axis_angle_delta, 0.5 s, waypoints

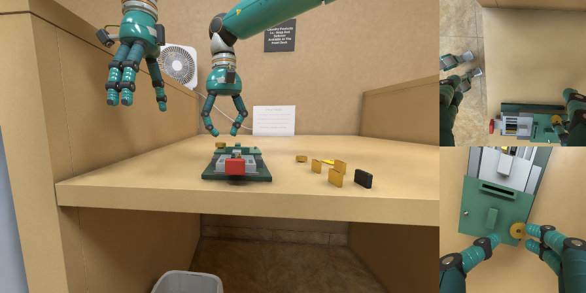R 613 -183 940, 0 0 -100, 11 99 0, 30, tips 0 -24 145, 12 23 146, -12 23 147. L 561 -4 1001, 0 0 -100, 90 -43 0, 126, tips 0 75 145, 12 -74 147, -12 -74 147. Head -18 8. Camera 183 -29 963, 94 -31 -14, -31 -95 0

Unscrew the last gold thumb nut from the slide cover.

right position: 0.2 0.7 -1.5; rotation: 0.02 -0.01 -1.00 17.0; gripper: 3.1; thumb: 0.0 0.0 0.0; index: 0.0 0.0 0.0; middle: 0.0 0.0 0.0
left position: 0.0 0.0 0.0
